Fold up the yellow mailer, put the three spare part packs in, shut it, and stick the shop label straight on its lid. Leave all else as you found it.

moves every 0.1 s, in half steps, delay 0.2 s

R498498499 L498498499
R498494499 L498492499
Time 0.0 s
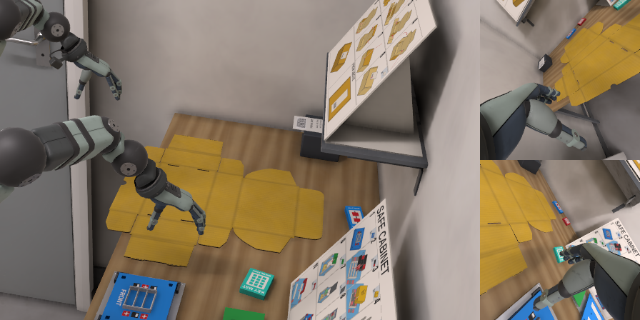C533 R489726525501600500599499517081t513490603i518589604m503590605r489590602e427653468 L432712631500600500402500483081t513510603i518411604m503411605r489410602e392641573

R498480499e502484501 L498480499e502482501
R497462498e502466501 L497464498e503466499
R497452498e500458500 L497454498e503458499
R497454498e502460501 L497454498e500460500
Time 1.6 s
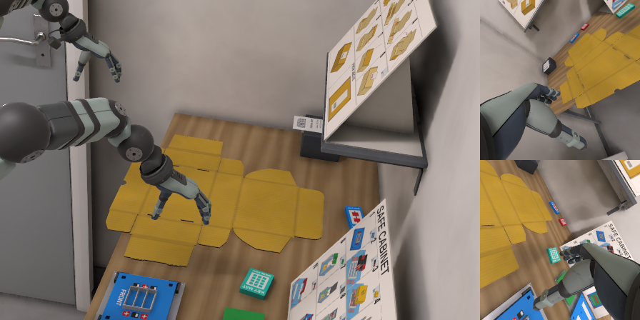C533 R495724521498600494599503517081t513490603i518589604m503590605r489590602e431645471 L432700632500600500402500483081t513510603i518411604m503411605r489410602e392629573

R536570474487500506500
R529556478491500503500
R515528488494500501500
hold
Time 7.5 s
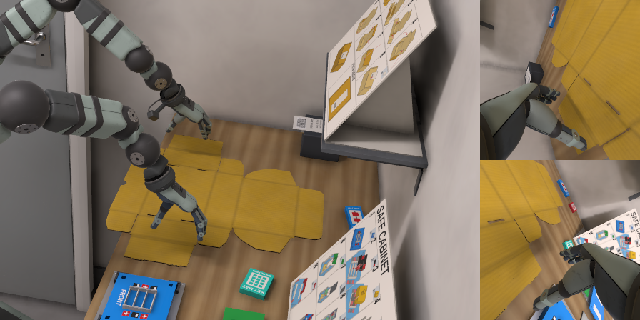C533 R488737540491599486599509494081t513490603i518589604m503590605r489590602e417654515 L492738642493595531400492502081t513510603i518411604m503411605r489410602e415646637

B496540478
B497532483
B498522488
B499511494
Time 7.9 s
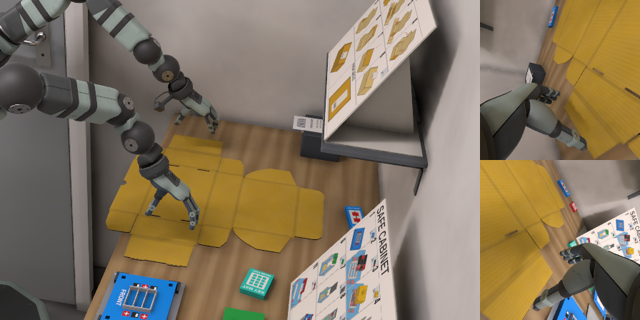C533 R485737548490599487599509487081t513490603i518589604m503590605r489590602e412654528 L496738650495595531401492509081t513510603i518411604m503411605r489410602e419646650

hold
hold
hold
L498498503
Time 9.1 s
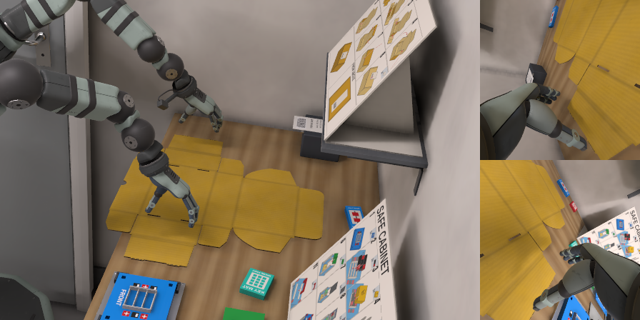C533 R488740548490599487599508486081t513490603i518589604m503590605r489590602e414659532 L501740650495595531401492510081t513510603i518411604m503411605r489410602e424652650

R506554499 L508554498501502498500
R497536501 L498536499
R494530498 L496530499
R497532498 L497532501
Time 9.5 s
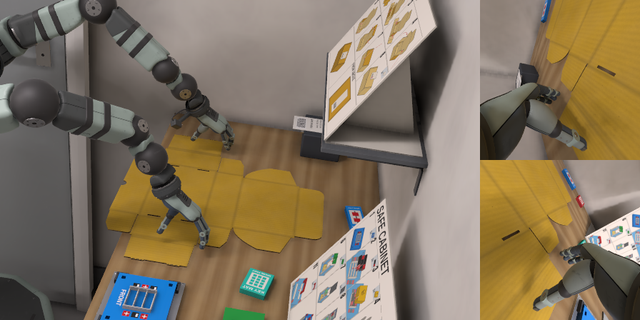C533 R493753547489599487598509485081t513490603i518589604m503590605r489590602e418667534 L507753649495595532401491511081t513510603i518411604m503411605r489410602e429661648

R500520500 L498520499
R496514499
hold
Rm501502501
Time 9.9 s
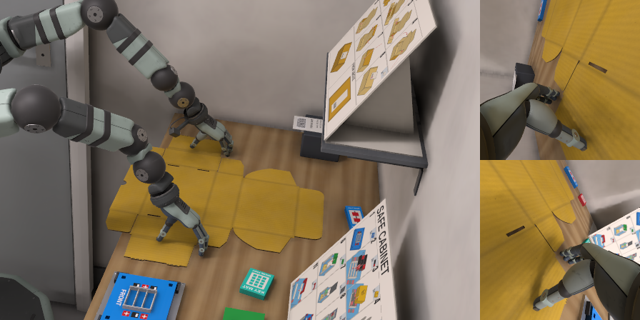C533 R493756547491599487599507485081t513490603i518589604m503588605r489590602e419669534 L507757649497595532401493511081t513510603i517410604m503410605r489410602e430664648

R496512499 L498508499i502501501
R488510500 L492508497
R481510500m501503501 L486508493
R478508497 L479506489
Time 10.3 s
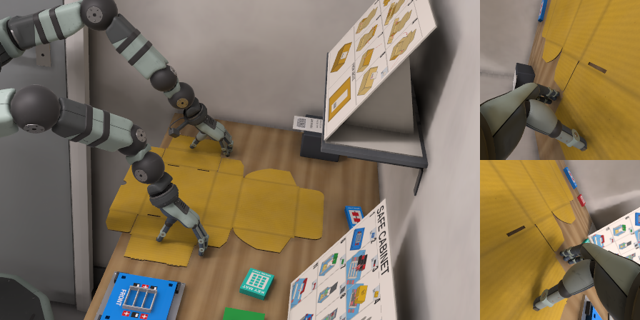C533 R492757547492599487599506485081t513490603i518589604m503590605r489590602e419669534 L507757649497595532401494511081t513510603i516410604m503410605r489410602e430664648

R472508496 L473506487i503502501
R454506494m501495501 L456504488
R433506492m501491502 L436504489i504503501m501502500
R424506491m500489502 L426504492m501503501
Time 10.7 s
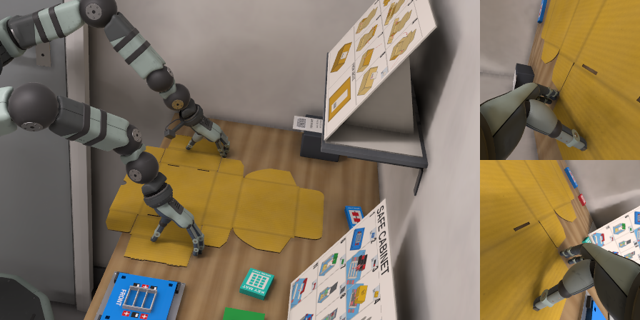C533 R487757547492599487599506485081t513490603i518590604m504598604r489590602e417666531 L502757647498595532401494511081t513510603i517408603m503409605r489410602e429660647

R429500492i500498501m500489503 L431498493i503506502
R464468493m500489502e483476479 L466468501i502507503
R499440494m500491502 L502440508i501507503m500499500
R509450497m499500500 L511450509i499501501
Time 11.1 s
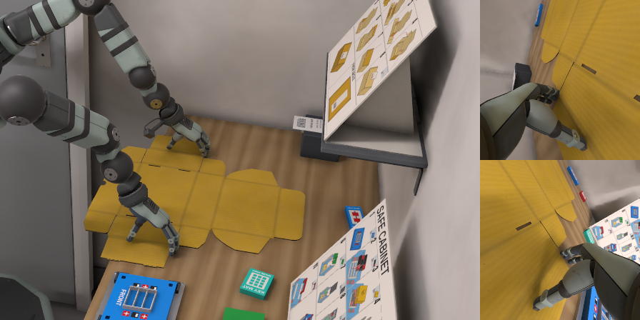C533 R475754545491599487599507485081t513490603i518589604m504588606r489590602e413659525 L490755646497595532401493511081t513510603i520412604m504412606r489410602e424653649

R502480501i500501500m499504499 L501480503i498498499
hold
Rm500503499
R498500499502502501500t500501501i500498501m500499500r500498500 L495498497498500499500
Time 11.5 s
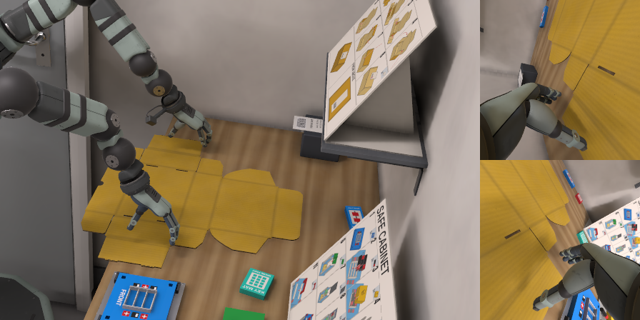C533 R477748545490599487599509485081t513489603i518588604m503589605r489590602e411656525 L492748647496595532401492511081t513511603i518414605m504410605r489410602e422649649

R505494496515506503500t500505501i500495501m500495500r500495500 L483496482495504497500
R513490494528510504500t500508501i500492501m500491500r500492500 L470496466492508495500
R517488492534512506500t500511501i500490500m500489500r500490500 L464494457490510493500
R520490492534514506500t500510501i500490500m500489500r500489500 L462494456491510492500
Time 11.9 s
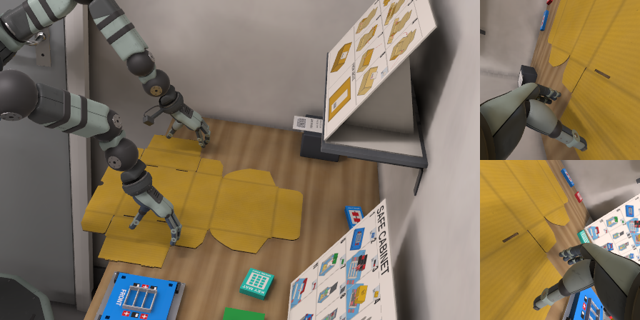C533 R479747545486599502597514481076t513494604i518582606m503583605r490584602e410657520 L488748642500596528401495515081t513511603i518414605m504410605r489410602e420647650

R520488492534514506500i500490500m500489500r500489500 L464496457491510492500
R519490493536514507500t500504499i500496500m500494500r500490500 L465496458488510492500
R519490493534514506500t500503498i500496500m500495500r500495500 L465498458488510492500e495496508
R517490492533512508500t500506499i500496500m500496500r500496500 L465498458490510493500e497496505
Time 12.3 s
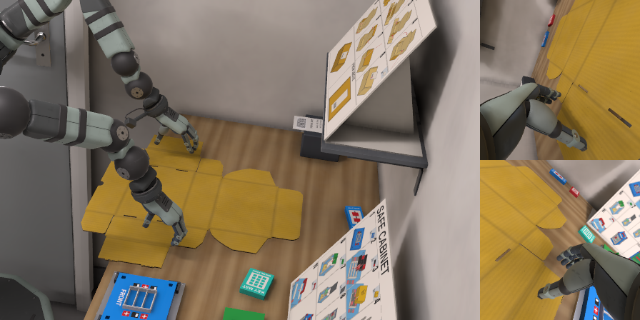C533 R483745544483595527594523477056t513503605i517572606m503572605r490572602e409662512 L481747633507598521402502522081t513511603i518414605m504410605r489410602e417644650

R517490492533512508500t500501500i500498500m500498500 L466496456490508493500
R517490492534514506500t500512500i500491499m500494499r500499500 L466496456488508492500
R518492490534514506500t500502500i500499500m500499500 L465498455488510492500
R518492490534514506500t500503500i500498500m500499500 L469498456490510493500
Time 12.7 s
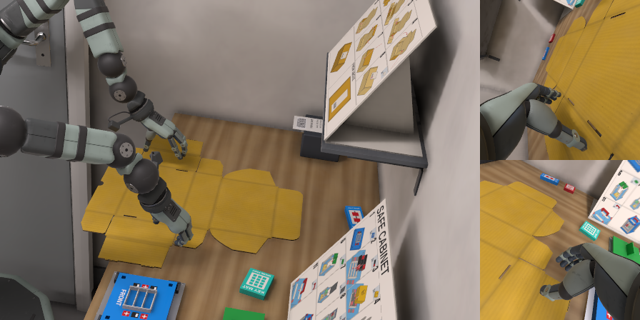C533 R488742543482582555590536475044t513510605i517566605m503567605r490569602e409668506 L474747622514598511405510529081t513511603i518414605m504410605r489410602e416642650

R517492492534514506500i500503500m500502500 L470500454490510493500
R515492491534514506500m500501500 L469502456490510493500
R515494491534514506500 L469500456488510492500
R517494492534512506500 L472500455488510492500
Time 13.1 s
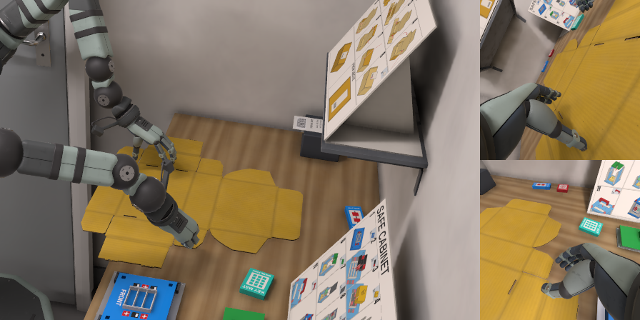C533 R492741541485564576585547477044t513511605i517567605m503568605r490569602e409676501 L468747611520598503408518535081t513511603i518414605m504410605r489410602e416642648

R517494492534512506500 L473502454490510493500
R517494492533514508500 L476504453490508493500
R515496491533514508500 L477504451489510491500
R515496491534514506500 L479504452489510491500
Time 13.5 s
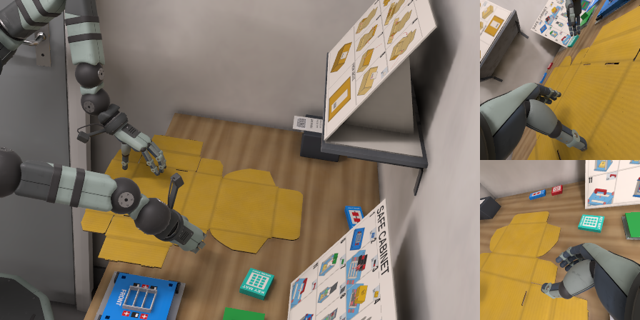C533 R496739540491542590580557482045t513511605i517568605m503568605r490569602e409685499 L463747600526596493412526540081t513511603i518414605m504410605r489410602e417644643

R515496491534514506500 L480506454490510493500
R513498494532512506500 L485508457490508493500
R511504502519508503500 L490514475493506493500
R508512510 L494520494494502494500
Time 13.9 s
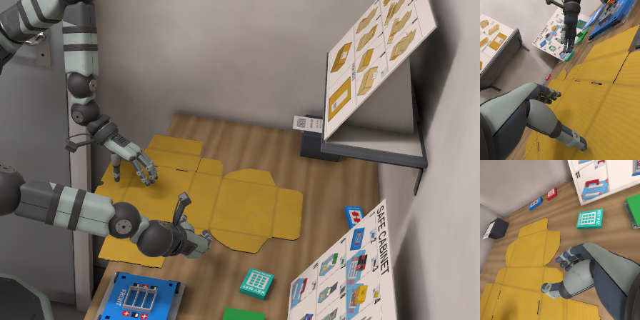C533 R500738538497520598576564489045t513511605i517568605m503568605r490569602e410694499 L459749591530594485416533543081t513511603i518414605m504410605r489410602e420647637

R505514515 L496522502496500492500
R503516517500500500500 L497522505496500492500
R504516512 L496522502497500493500
R505516515 L496522502497500493500
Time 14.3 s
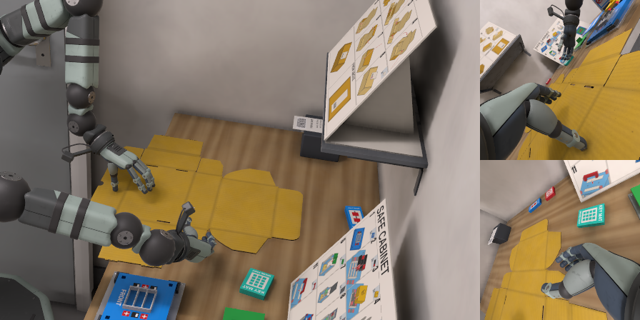C533 R502741540499517598576564490045t513511605i517568605m503568605r490569602e411697501 L459753590535592482419539543081t513511603i518414605m504410605r489410602e423653636

R505510537 L496516502
R507502559 L497506501498500499500
R506500571
R507500569
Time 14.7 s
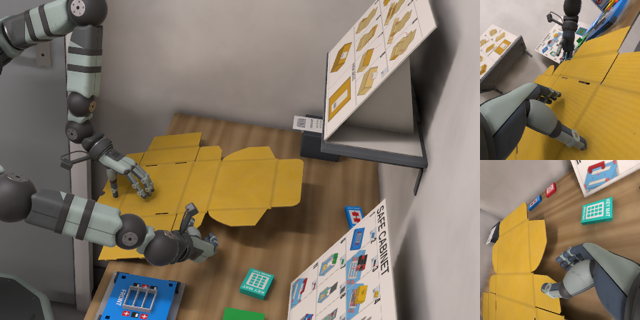C533 R504744550499517599576564490045t513511605i517568605m503568605r490569602e413699505 L459757590537591481420542542081t512510603i518414605m504410605r489410602e425657634

R508502568
R506502564 L497500501501500503500
R503500540 L497502498505500510500e499496509
L496502495510500518500
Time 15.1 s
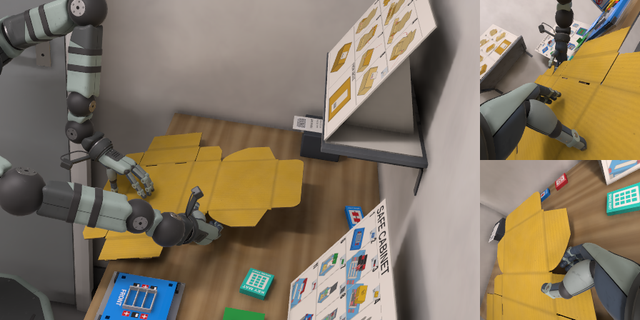C533 R506745562499517598576564490045t513511605i517568605m503568605r490569602e416700511 L459757590536591481419541543081t512510603i518414605m504410605r489410602e425656635

L497500498507500514500t500501500
L498498499504500505500
hold
R496498502 L497498501t500499500
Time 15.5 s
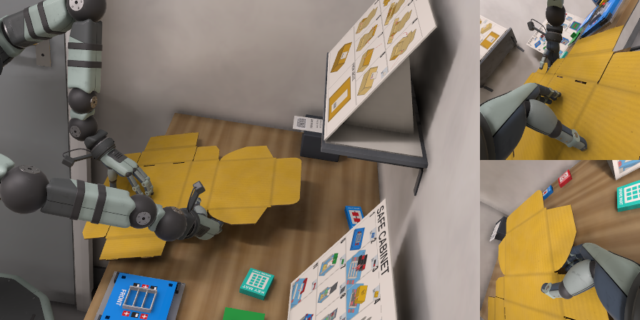C533 R506745564499517598576564490045t513511605i517568605m503568605r490569602e417700512 L458757590528595486416531544081t513511603i518414605m504410605r489410602e424654636

hold
L497498501501500503500
L498500499505500510500
L499502494510500521500
Ri501500500 L497504493514500526500
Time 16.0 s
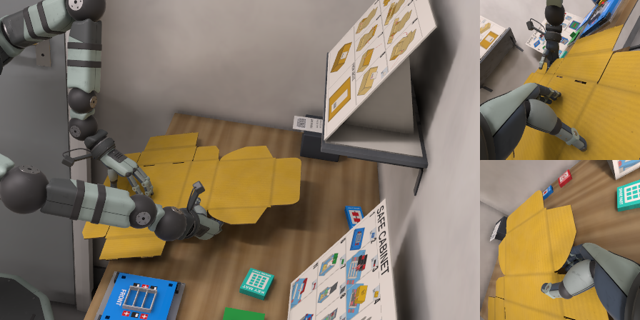C533 R506745564499517598576564490045t513511605i517568605m503568605r490569602e417700511 L458757590526596486415529545081t513510603i518414605m504410605r489410602e424653636

L496506492516500527500
L498508492516500530500
R499496502501500498500 L498512492515500529500m502502501
R491484503499500490500 L496516495510502521500m503503502
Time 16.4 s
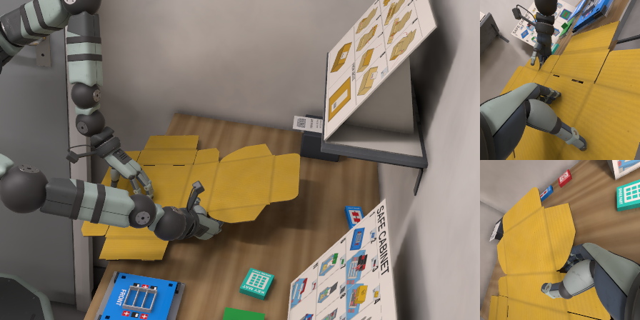C533 R505745564499517598576564490046t513511605i518570605m503568605r490569602e417700512 L458757589509600496412510546081t513510603i518414605m501408604r489410602e421650635

R481472504496498481500i501497500 L492518497
R475466505494498477500i501496501 Li500496499m504502503
R474468507495498478500i501494501 Li500495498
R471474507496498476500e475498462 L491520499m505502503
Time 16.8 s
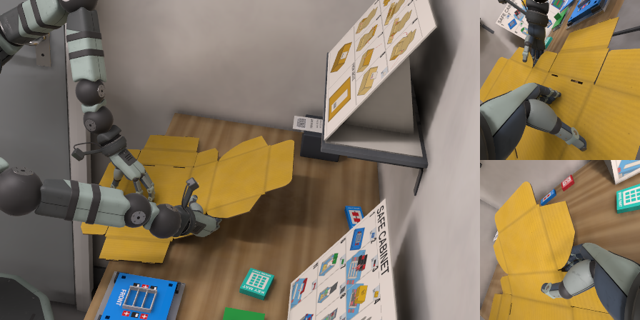C533 R502741564501520598583555488047t513511605i518572605m503568605r490569602e413697504 L458756588501600501411501546081t513510603i518414605m500410604r489410602e420649634

R468478508496498476500i500493500e472504463 Li500499499
R464480507496498476500i500493499 Lm506502503
R464482507498500477500 Lm506502503
R464486507498500477500i501494499 Li500500501
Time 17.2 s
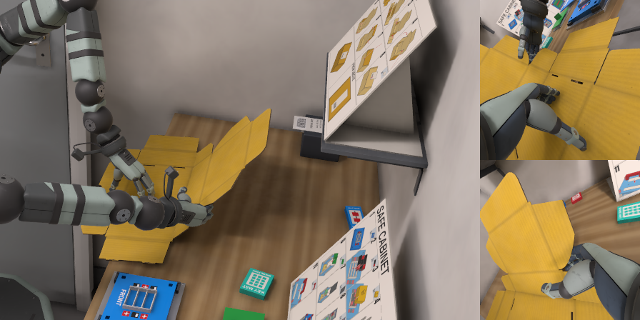C533 R497737565503522597590542487046t513511605i518570606m503569605r490569602e407697495 L458756588502600501411501545081t513510603i518410604m500410604r489410602e420649634

R462492506498500477500 Lm506503502
R461496505498500477500 Lm506503502
R462498506498498477500m501499500 Lm506504502
R466502509495498478500i500497500r500499500 Lm506504502
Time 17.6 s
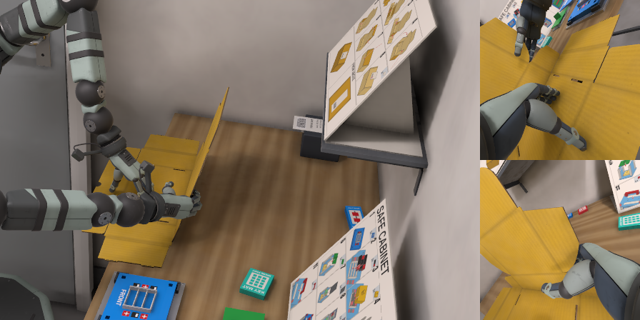C533 R489734567508523597596525486044t513511605i518567605m503569605r490569602e401698489 L458757588501600501411501545081t513510603i518410604m502409605r489410602e421650634

R466508511497500479500i500498500
R467512514498500477500i499499500m500499500r500498500
R467514514498500477500i499500500
R461520513496498476500m499499500
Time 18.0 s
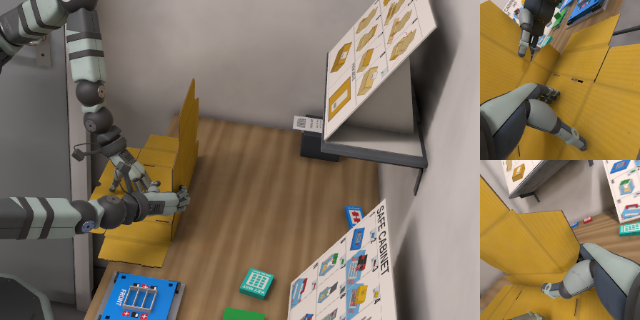C533 R481735569512524596599505486043t513511605i518565605m504568605r490570602e397701486 L458757588501600501411501545081t513510603i518411604m503410606r489410602e421650634

R452528511496498476500i500502500r500497500
R458528509498500482500i500503500r500496500 Lm506505501
R471524505498500489500
R485516505
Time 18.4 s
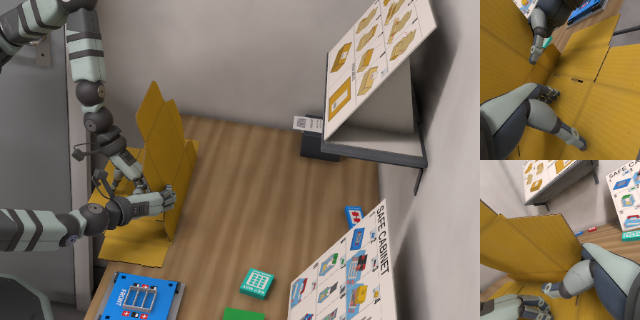C533 R473739570516524596598489486043t513511605i518566605m503568605r490570602e394707484 L458757588501600501411501545081t513510603i518411604m503409606r489410602e421650634

R499506502501500503500m500501500r500496500
R530486498503498517500 Lm504505502
R558472492504498531500r499497500e525472514
R562480486503500535500e525470514 Lm504506502
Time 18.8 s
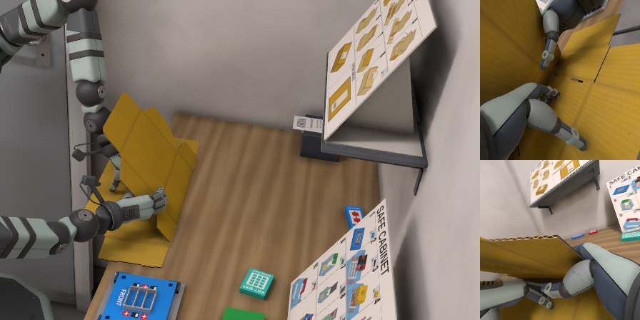C533 R472740571516524596598488486045t513511605i518568605m503568605r490568602e394706484 L458757588501600501411500545081t513510603i518411604m504409605r489410602e421650634

R552500479503500535500
R548510474504500534500
R548510474504500534500r500499499 Lm503506502
R547512476504500534500r500500499
